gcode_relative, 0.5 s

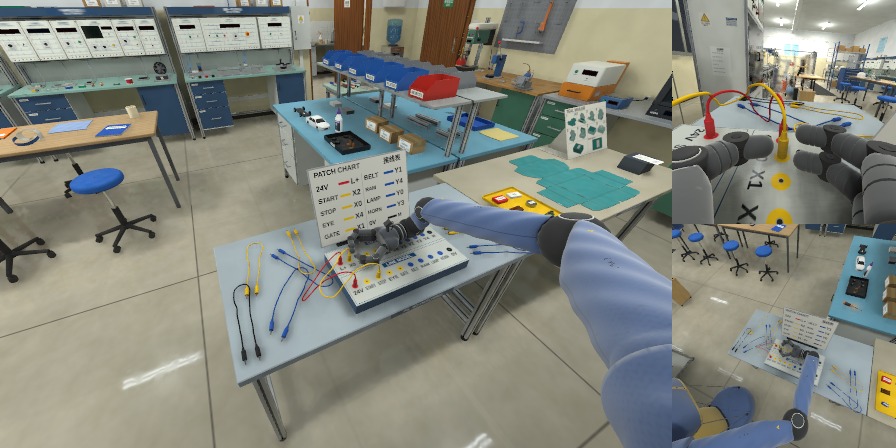R 825 -130 76, -34 93 -13, 94 34 1, 21, tips 0 -22 158, 15 21 160, -15 21 160. Base. Head -5 38. Camera 144 -14 751, 78 -7 -62, -9 -100 0

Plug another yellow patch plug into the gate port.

G91 G1 X16.8 Y-49.8 Z72.1 A-4.4 B-1.7 C0.3 S20.9
